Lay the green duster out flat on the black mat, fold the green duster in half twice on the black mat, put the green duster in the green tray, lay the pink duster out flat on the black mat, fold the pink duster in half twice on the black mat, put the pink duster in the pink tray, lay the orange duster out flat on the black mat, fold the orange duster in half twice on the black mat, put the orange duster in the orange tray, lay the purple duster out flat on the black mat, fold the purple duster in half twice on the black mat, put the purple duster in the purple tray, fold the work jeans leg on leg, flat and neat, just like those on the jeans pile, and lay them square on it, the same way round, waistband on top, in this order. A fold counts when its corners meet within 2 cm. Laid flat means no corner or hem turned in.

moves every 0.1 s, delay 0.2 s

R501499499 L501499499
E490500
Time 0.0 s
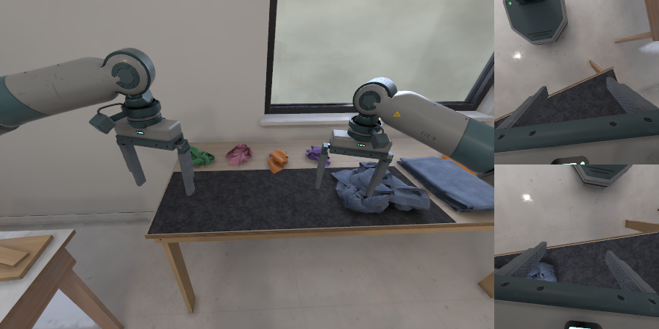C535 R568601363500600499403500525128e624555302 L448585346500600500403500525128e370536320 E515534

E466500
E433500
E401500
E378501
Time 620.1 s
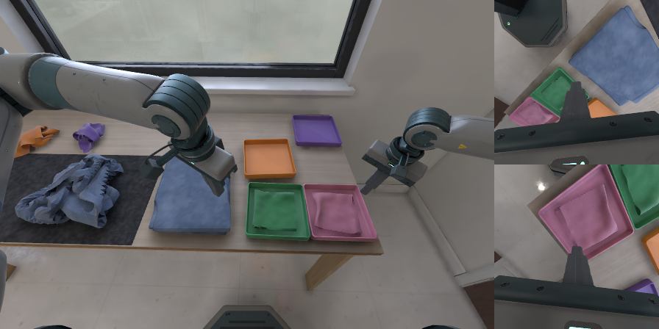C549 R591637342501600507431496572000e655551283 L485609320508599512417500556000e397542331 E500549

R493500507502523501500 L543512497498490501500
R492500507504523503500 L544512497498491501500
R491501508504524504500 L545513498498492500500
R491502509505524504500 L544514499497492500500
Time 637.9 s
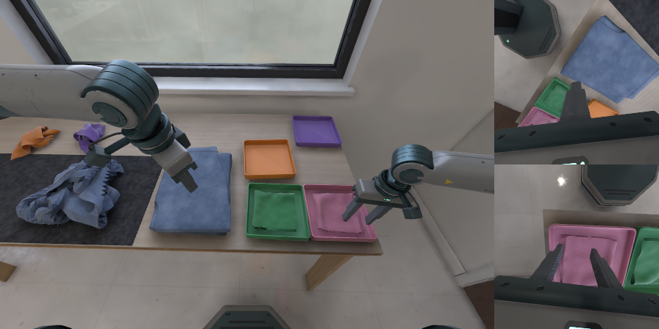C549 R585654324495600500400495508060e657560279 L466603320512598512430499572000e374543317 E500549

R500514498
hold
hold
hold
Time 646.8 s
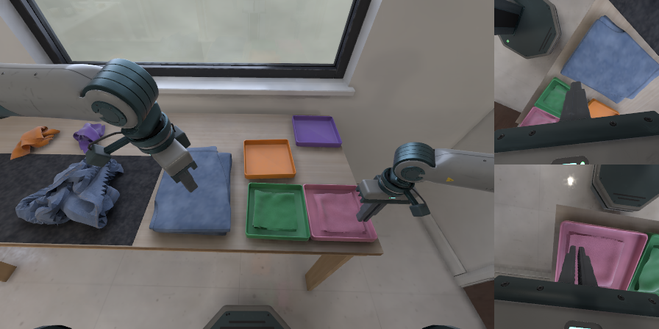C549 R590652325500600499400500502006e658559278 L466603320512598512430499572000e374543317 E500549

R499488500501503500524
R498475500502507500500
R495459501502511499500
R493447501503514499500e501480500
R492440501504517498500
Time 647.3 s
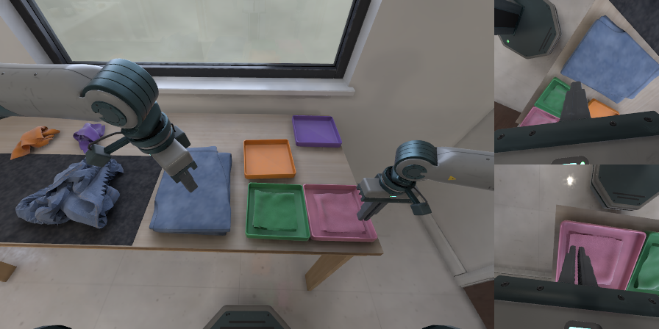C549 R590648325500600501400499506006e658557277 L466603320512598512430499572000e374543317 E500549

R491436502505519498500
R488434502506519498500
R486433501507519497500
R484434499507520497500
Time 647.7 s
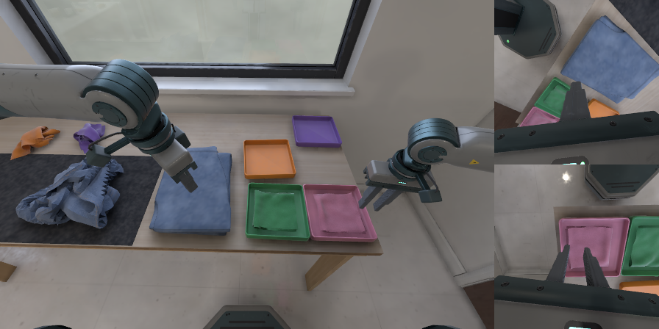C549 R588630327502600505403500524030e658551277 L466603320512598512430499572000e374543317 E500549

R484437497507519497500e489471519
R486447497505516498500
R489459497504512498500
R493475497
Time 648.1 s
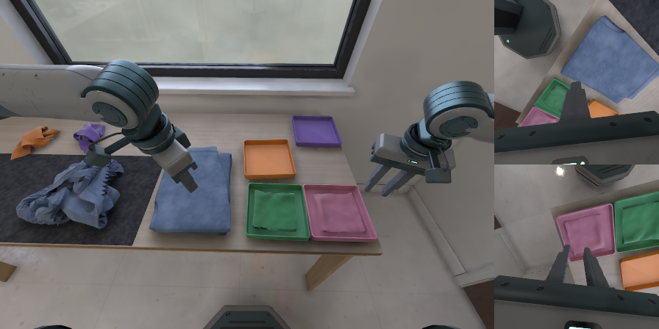C549 R583610327506599512410500544030e656543282 L466604320512598512430499572000e374543317 E500549

R496487498501504499500
hold
hold
hold
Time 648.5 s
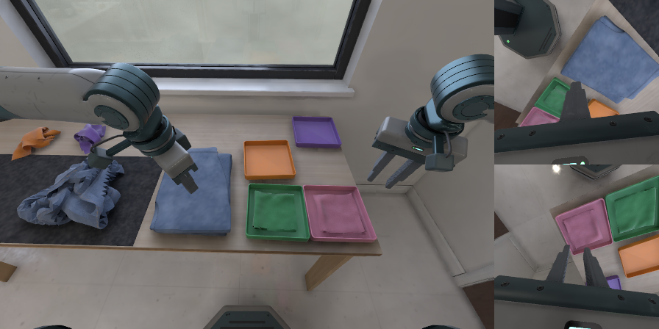C549 R581603326509599514414500551030e654540284 L466604320512598512430499572000e374544317 E500549

hold
B500501500
B500504500
B500508500
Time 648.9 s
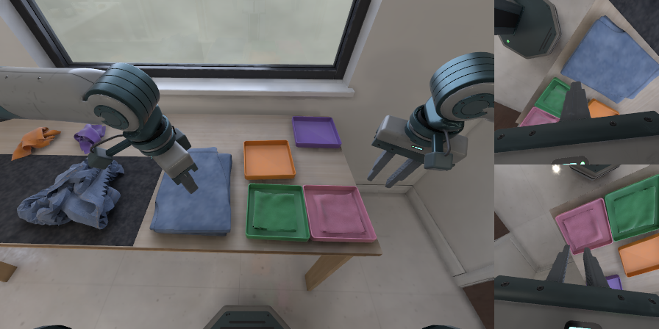C549 R581603326509599514414500552030e654540285 L466604320512598512430499572000e374544317 E500549

B500513500
B500517500
B500521500
B501526499
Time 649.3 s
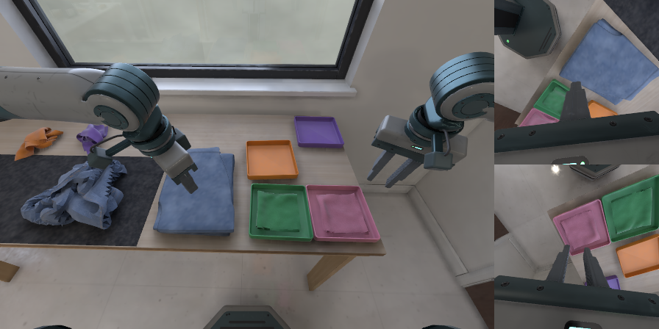C549 R580603326509599514414500552030e654540285 L466604320512599512430499572000e373544317 E500549

B501530499
R499499499 B500534499
B500537500
B501541500
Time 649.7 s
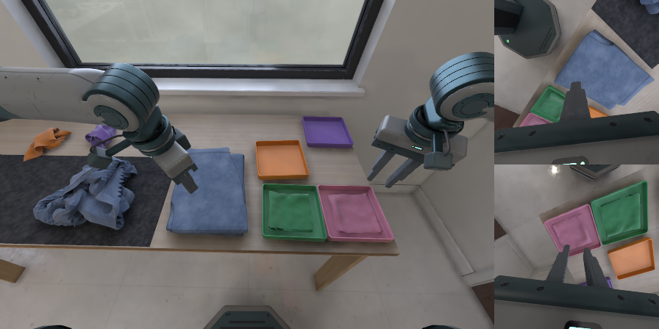C549 R581603326509599514414500551030e654540284 L466604320512599512430499572000e373544316 E500549

B501545500
B500549499
B500552499
B501555499
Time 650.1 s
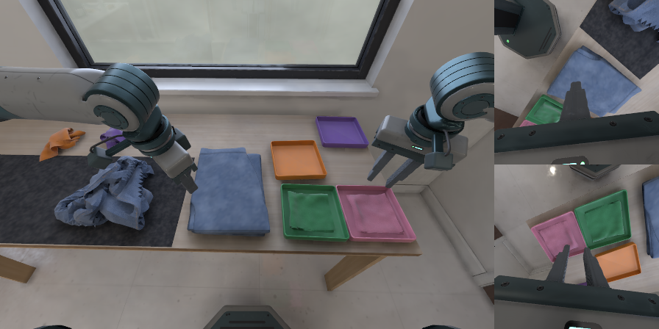C549 R581603326509599514414500552030e654540284 L466604320512599512430499572000e373544316 E500549

B501558499
B501560499
B501563499
B501565499
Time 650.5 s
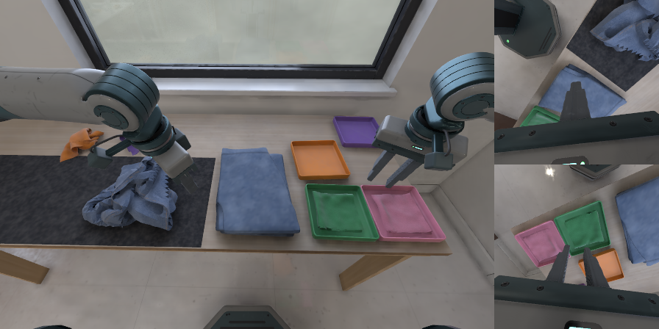C549 R581603326509599514414500551030e654540284 L466604320512598512430499572000e374544317 E500549

B500568499
B500570500
B501571499
B501572499
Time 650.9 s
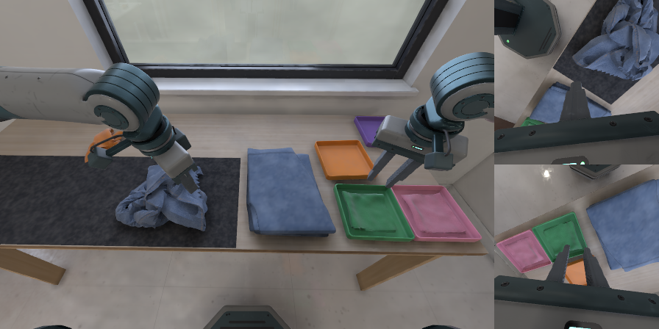C549 R581603326509599514414500552030e654540284 L466604320512598512430499572000e374544317 E500549

B501574499
B501575499
B501575499
B501576499
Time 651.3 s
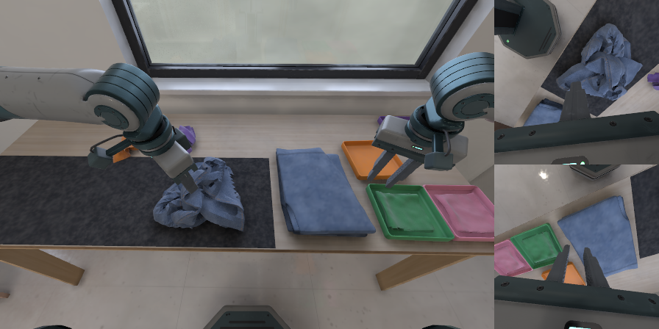C549 R581603326509599514414500552030e654540284 L466604320512598512430499572000e374544317 E500549

B501576499
B501576499
B501575499
B501575499
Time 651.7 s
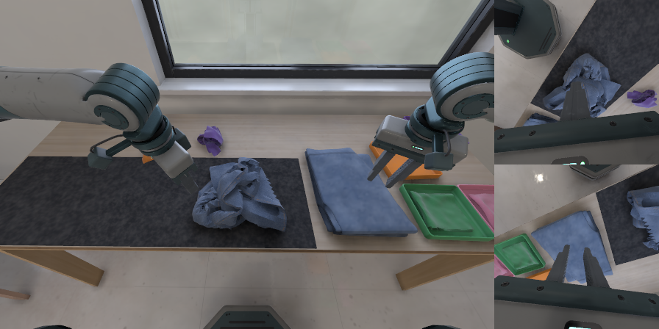C549 R581603326509599514414500552030e654540284 L466604320512598512430499572000e374544317 E500549

B501574499
B501573499
B501571499
B501570499
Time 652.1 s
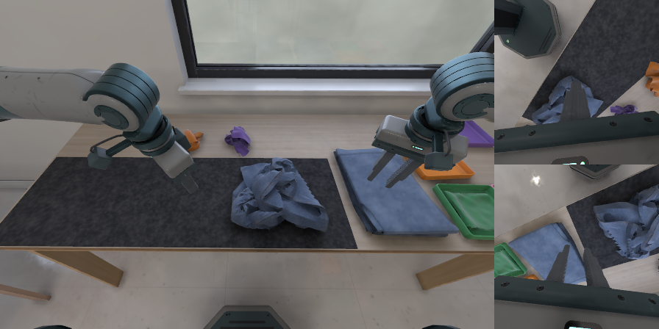C549 R581603326509599514414500552030e654540284 L466604320512598512430500572000e374544317 E500549

B501568499
B500566499
B500563499
B501561499
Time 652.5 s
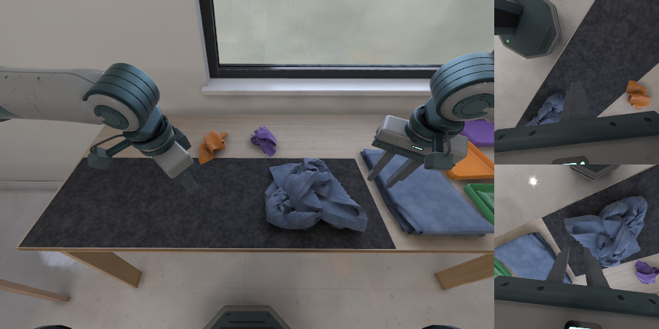C549 R581603326509599514414501552030e655540284 L466604320512598512430500572000e374544317 E500549

B501558500
B501556500
B501553499
B501549499
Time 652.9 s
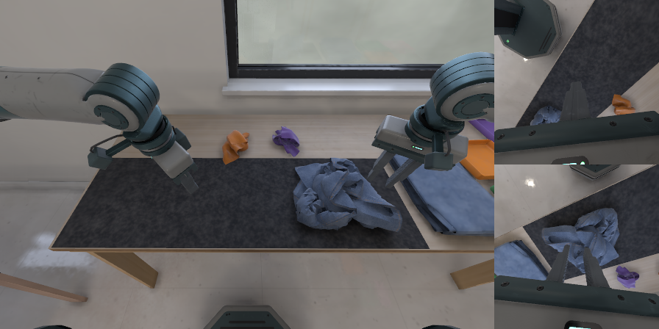C549 R581603326509599514414501552030e655540284 L466604320512598512430500572000e374544317 E500549

B500545500
B500542500
B500539499
B501535499
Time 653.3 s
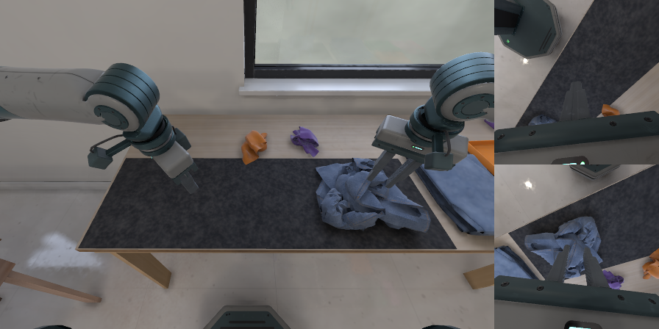C549 R581603326509599514414501552030e655540284 L466604320512598512430500572000e374544317 E500549

B501530499
B500526500
B500522500
B500518500
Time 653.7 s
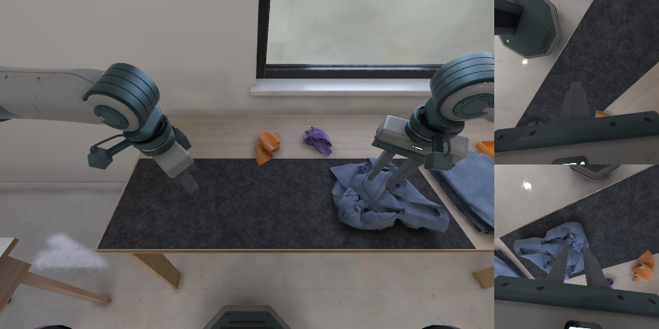C549 R581603326509599514414501552030e655540284 L466604320512598512430500572000e375544316 E500549

B500514500
B500509500
B500505500
hold
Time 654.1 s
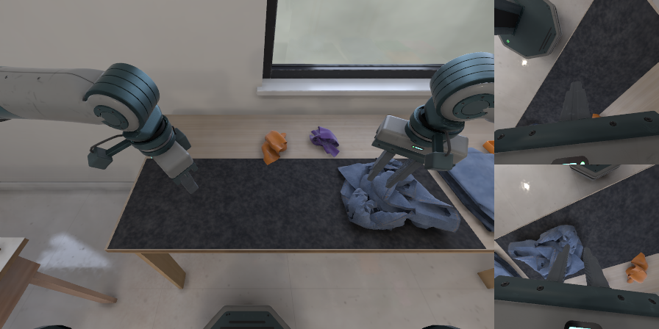C549 R581603326509599514414501552030e655540285 L466604320512598512430500572000e375544317 E500549

hold
hold
hold
hold
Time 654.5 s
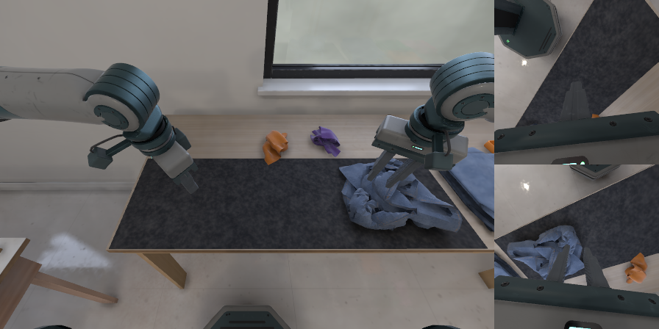C549 R581603326509599514414500552030e654540284 L466604320512598512430499572000e374544317 E500549

R490503507500504500504
R480507517499510501500
R467513529498516502500
R458517538498520502500
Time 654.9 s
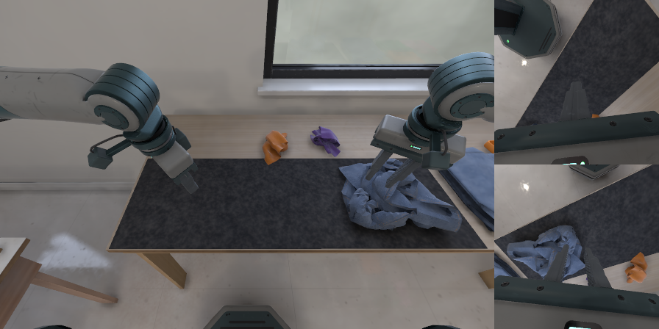C549 R579604328509599514416500555034e652540288 L466604320512598513430499572000e374544317 E500549

R453521543498522502500
R453523544498524503500e454507555
R455525544499524503500
R457526545499525503500
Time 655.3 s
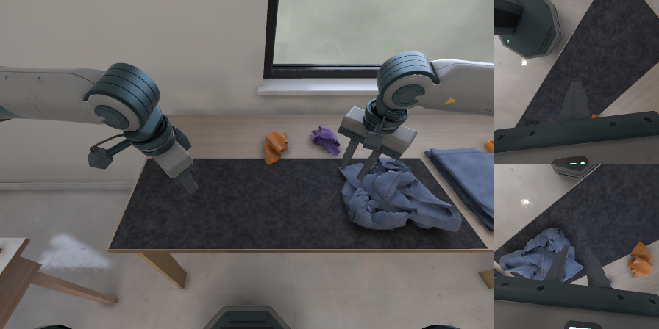C549 R566610341510599508431501572034e640541305 L466604320512598512430499572000e374544317 E500549

R457526547499524503500
R457528548499525503500
R457530549500524503500
R458532549500524504500
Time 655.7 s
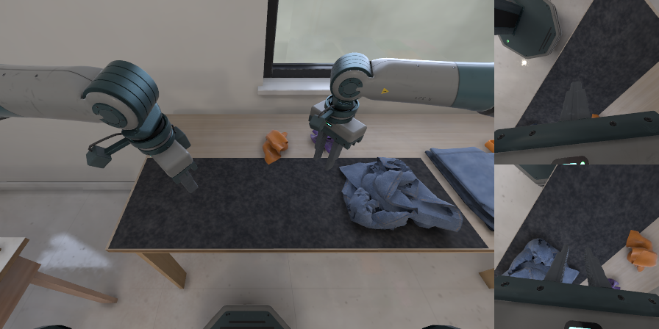C549 R552617356508600503453501588034e625545319 L466603320512598513430499572000e374543317 E500549

R459534550501524504500
R459535550501524504500e450523528
R461538550501524504500
R463541550501524503500
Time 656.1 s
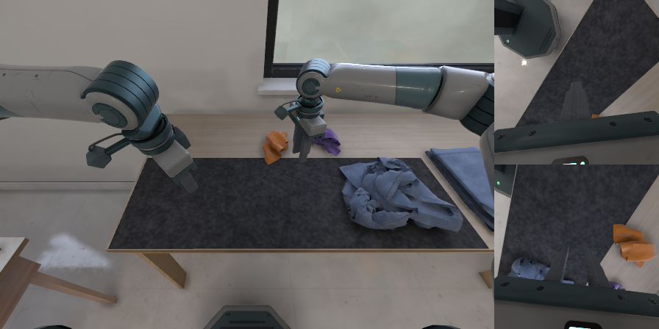C549 R539628372505600500477501597034e610551329 L466603320512598513430499572000e374543316 E500549

R464544549501524503500
R465544547501523504500
R472538539502519503500
R480528530502515503500
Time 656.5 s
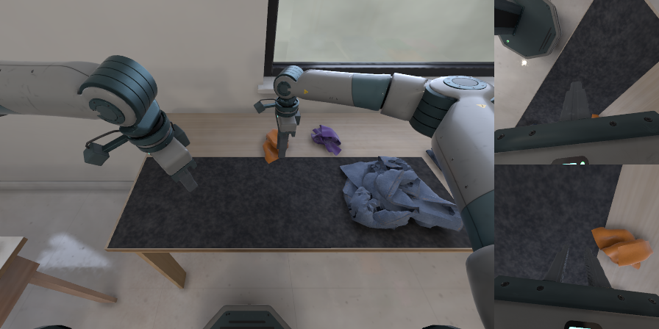C549 R528640387502600498503502600034e593559336 L466602320512598513430499572000e375542316 E500549

R489516518
hold
hold
hold
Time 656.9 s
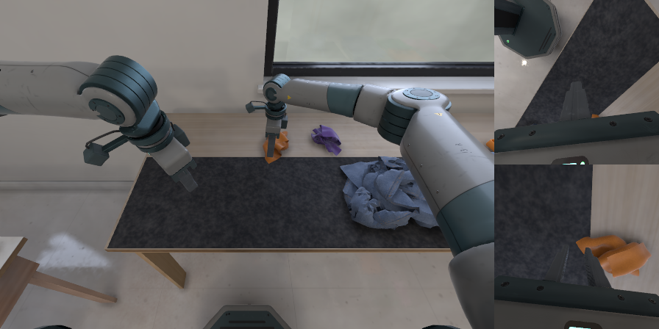C549 R522648395500600499516501599034e585564337 L466602319512598512430499572000e375542316 E500549

hold
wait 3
R501499500
hold
hold
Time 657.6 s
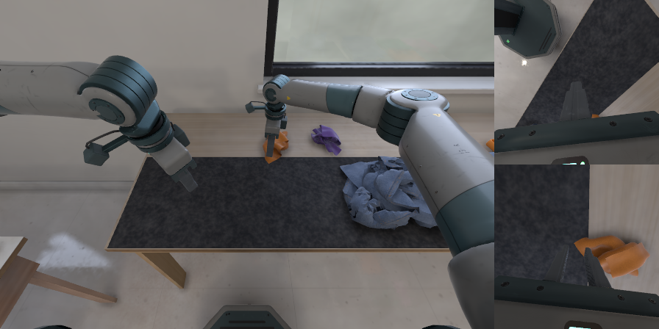C549 R522648395499600500516500599034e585564337 L466602320512598512430500572000e374542316 E500549

hold
R501505500
R501511502501501500500
R502520503502501500500
R502526504503502500500
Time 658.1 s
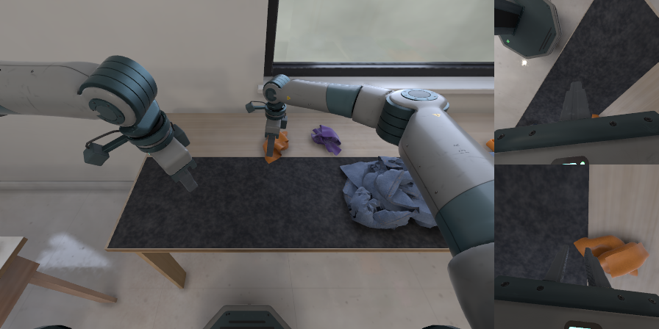C549 R522648396499600500516500599034e584565337 L466602320512598512430500572000e375542316 E500549

R502531504
R501531504
R500527502
R500520501
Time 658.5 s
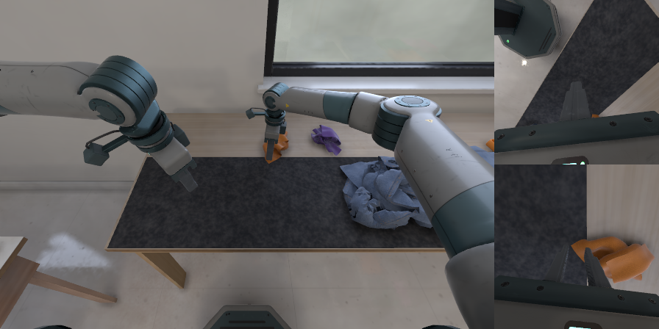C549 R523657397499600502518498598034e583570337 L466602320512598512430500572000e374542316 E500549

R500511499501500500500
R500506498
hold
hold
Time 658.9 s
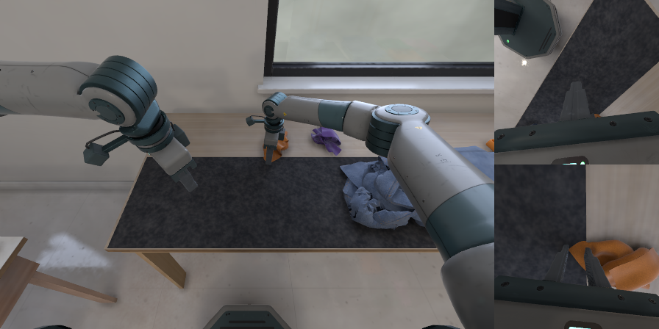C549 R523663398500600503518498598034e581573337 L466602320512598512430500572000e375542316 E500549

R500500499501500500493
hold
R501500499500500500493
hold
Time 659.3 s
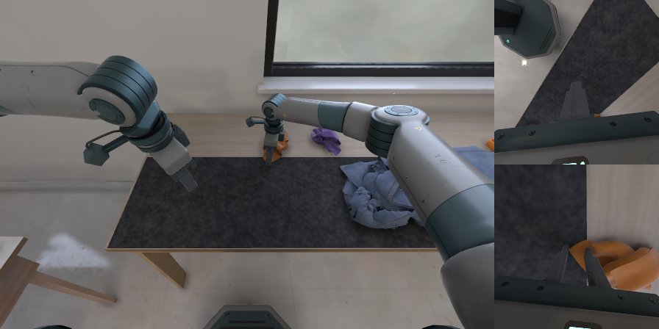C549 R523663398500600503518497598027e582573337 L466602320512598512430500572000e374542316 E500549

R501500499500500500493
hold
R501500499500500500494
hold
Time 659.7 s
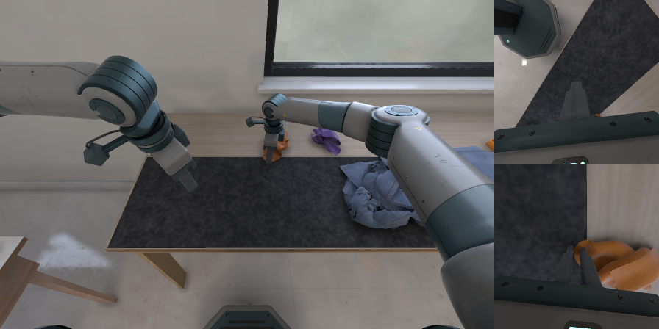C549 R523663398500600503518497598015e582573337 L466602320512598512430500572000e375542316 E500549

R500500499500500500497
hold
R500500499500500500497
hold
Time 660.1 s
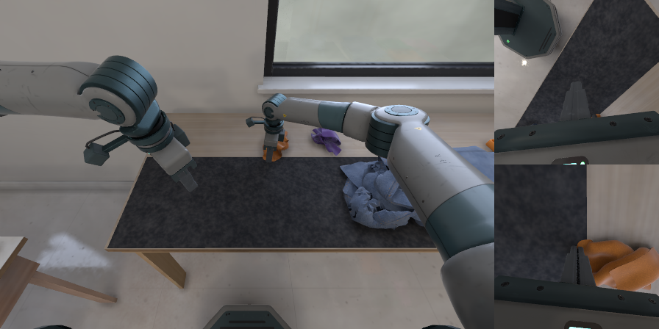C549 R523663398500600503518497598002e581573337 L466602320512598512430500572000e375542316 E500549

hold
hold
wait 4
R500498498499500500535
R500497496498500500500
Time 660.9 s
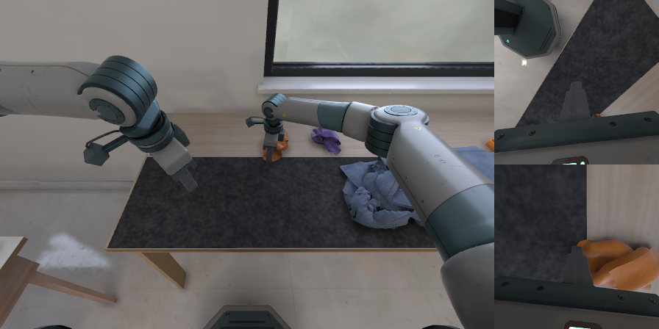C549 R523663398500600503518497598000e581573337 L466602320512598512430500572000e375542316 E500549

hold
R501497497
R501497498
hold
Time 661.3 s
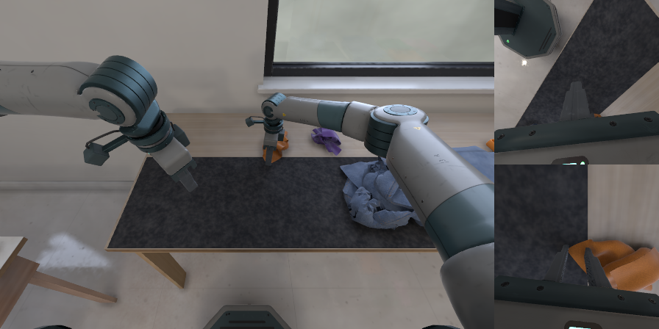C549 R522663397500600501518499598035e581573337 L466602320512598512430500572000e375542316 E500549

hold
hold
R501502499
R501504499
hold
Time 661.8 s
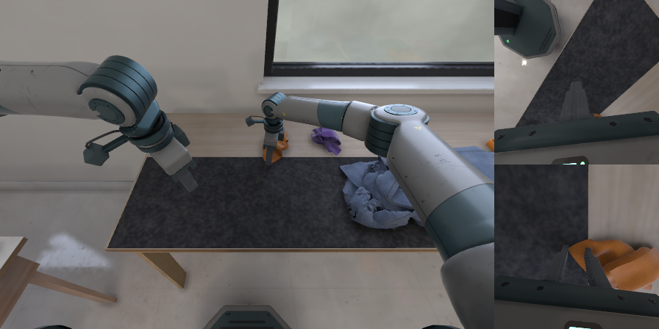C549 R523663397500600501518499598035e581573337 L466602320512598512430500572000e375542316 E500549

R500502499
hold
hold
R501502499500500500493
hold
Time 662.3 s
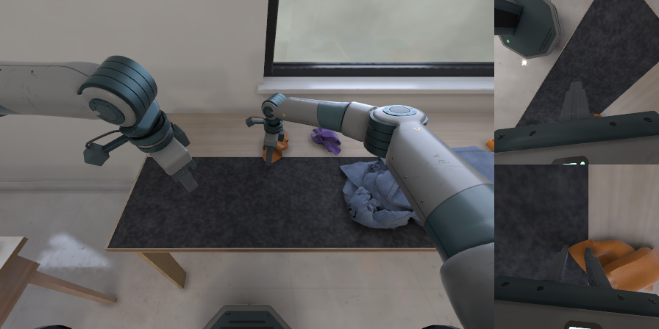C549 R523663397500600501518499598035e581573337 L466602320512598513430499572000e374542316 E500549

R501502499500501500493
hold
R501502499500500500493
hold
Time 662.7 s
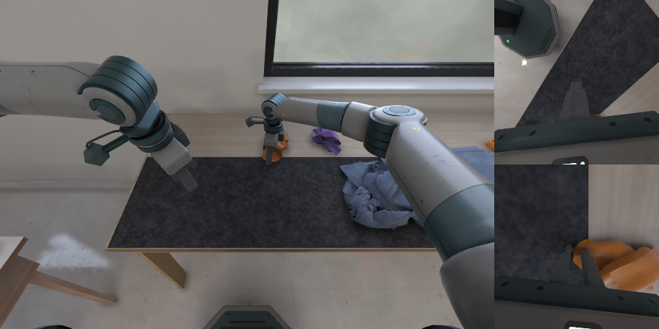C549 R523663397500600501518499598021e581573337 L466602320512598512430500572000e375542316 E500549

R501502499500500500494
hold
R501502498500500500497
hold
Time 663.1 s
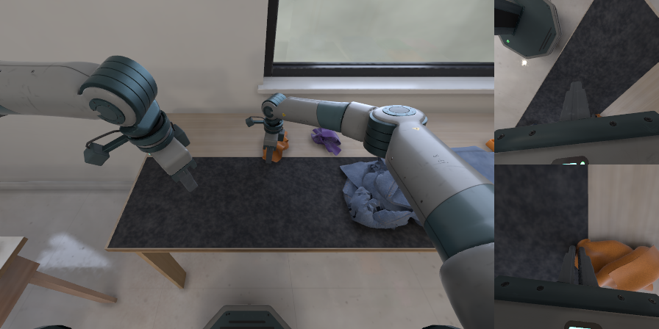C549 R523663397500600501518499598008e580573337 L466602320512598512430500572000e375542316 E500549

R501502498500500500497
hold
hold
hold
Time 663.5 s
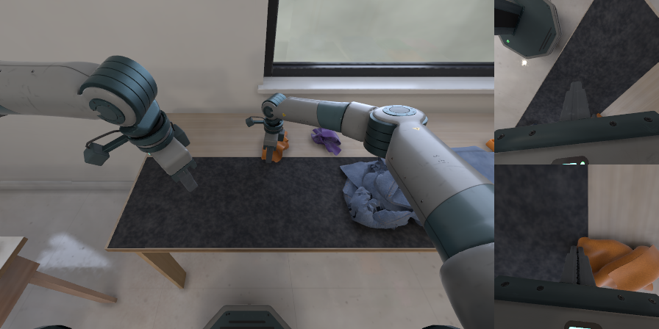C549 R523663397500600501518499598002e581573337 L466602320512598512430500572000e375542316 E500549

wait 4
R500490499 L503501510502503498540
R500476499 L505503522504505496540
R500459499 L508506535506509493540
R501447496 L510508542507511490520
R501441493 L511508543508513489500
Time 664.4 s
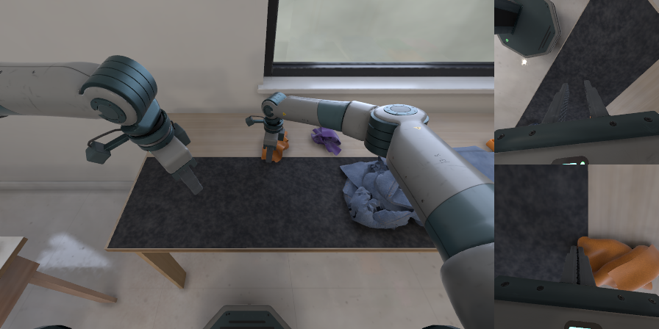C549 R522660397500600501518499598002e582570337 L467603323515598514433500574055e373545315 E500549

R502437490 L511506541509513488500
R503437488 L511505535509513487500
R502439486499499500500 L511504529508513486500
R501440485499498500500 L509504524508512485500
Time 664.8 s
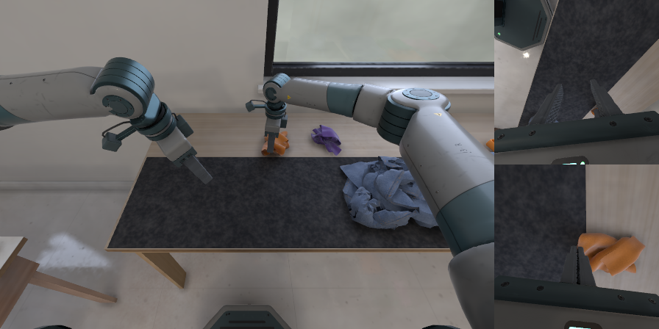C549 R523642395500600502518498598002e587560337 L470605337528594518444501583060e368552311 E500549

R499439485499497500500 L508504522508512485500
R499436484499497500500 L507504519507512485500
R499434483499497500500 L507505517507512485500
R500435480499496500500 L508505515507512485500
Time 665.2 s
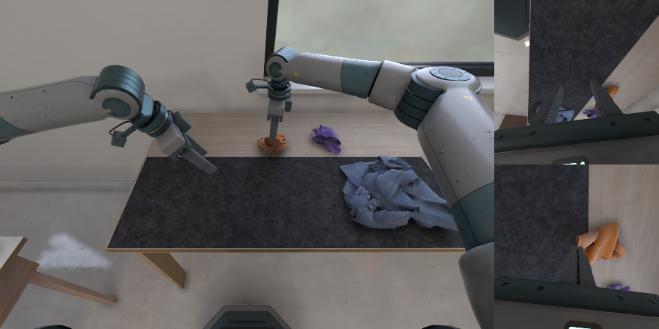C549 R523623391500600501516499599002e590549337 L473607345545587520456502590060e362559305 E500549

R500437477499496500500 L508504513507511484500
R500438474499496500500 L508504511507511484500
R500439474499496500500e504465493 L507503510506511484500
R500438474499496500500 L508502509506511484500e495519488
